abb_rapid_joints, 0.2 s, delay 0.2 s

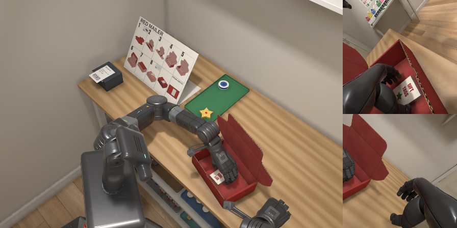R joints 81 49 -35 116 72 -86 24, 513 -182 1031, 20 12 -97, 83 50 23, 44, tips 15 17 124, 21 77 125, 4 76 125, -12 77 121, -27 79 110. L joints 70 42 -57 113 73 -71 -10, 480 90 830, 11 5 -99, -35 94 1, 66, tips 15 -7 124, 21 -90 125, 4 -86 125, -13 -87 121, -28 -89 109. Torso joints 181. Base. Camera 122 -486 2045, 15 61 -78, 97 -25 -1
T_ROB_R: MoveAbsJ [80.9,48.8,-35.3,115.9,72.1,-86.4,23.7], vmax, fine, tool0;
T_ROB_R: g_MoveTo 44.0;
T_ROB_R: Set_thumb [15.1,17.4,124.5];
T_ROB_R: Set_index [21.4,76.7,125.2];
T_ROB_R: Set_middle [3.9,76.1,125.2];
T_ROB_R: Set_ring [-12.1,76.7,121.2];
T_ROB_R: Set_little [-27.1,78.5,109.7];
T_ROB_L: MoveAbsJ [70.0,42.3,-57.4,113.4,73.1,-71.3,-9.7], vmax, fine, tool0;
T_ROB_L: g_MoveTo 66.0;
T_ROB_L: Set_thumb [15.1,-7.1,124.3];
T_ROB_L: Set_index [21.2,-90.3,125.3];
T_ROB_L: Set_middle [3.6,-86.0,125.4];
T_ROB_L: Set_ring [-12.7,-87.1,121.2];
T_ROB_L: Set_little [-27.6,-89.0,109.1];
Set_torso [180.7];
Set_base [0.0,0.0,0.0];

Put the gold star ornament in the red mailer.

T_ROB_R: g_MoveTo 43.4;
T_ROB_R: Set_thumb [14.7,18.0,124.1];
T_ROB_R: Set_middle [3.9,76.2,125.1];
T_ROB_R: Set_ring [-12.1,76.7,121.1];
T_ROB_R: Set_little [-27.0,78.7,109.7];
T_ROB_L: MoveAbsJ [75.8,41.3,-54.7,113.5,77.9,-76.8,-7.7], vmax, fine, tool0;
T_ROB_L: g_MoveTo 64.5;
T_ROB_L: Set_thumb [15.2,-6.4,124.3];
T_ROB_L: Set_index [21.2,-86.3,125.3];
T_ROB_L: Set_middle [3.7,-86.1,125.4];
T_ROB_L: Set_ring [-12.6,-87.6,121.9];
T_ROB_L: Set_little [-27.5,-89.0,109.1];
Set_base [0.1,0.0,0.0];
